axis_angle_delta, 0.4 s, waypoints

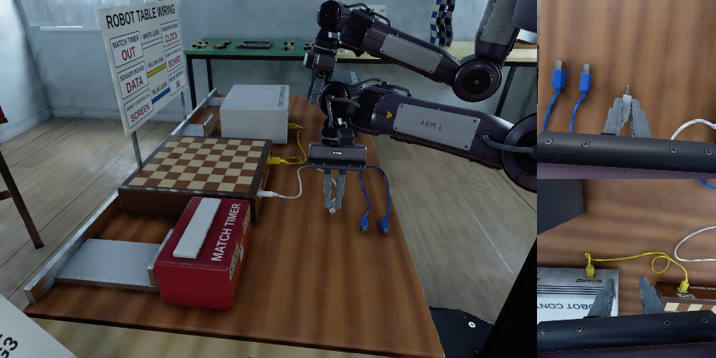R 471 -335 933, 20 4 -98, -20 98 0, 34. L 412 5 815, 0 31 -95, 100 0 0, 10. Base. Camera 459 613 1216, 12 -86 -50, -99 -14 -1

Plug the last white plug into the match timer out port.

right position: 0.0 0.0 0.0
left position: 1.5 3.4 1.0; rotation: 0.00 0.01 -1.00 14.3; gripper: 0.0
base: 0.0 0.0 0.0
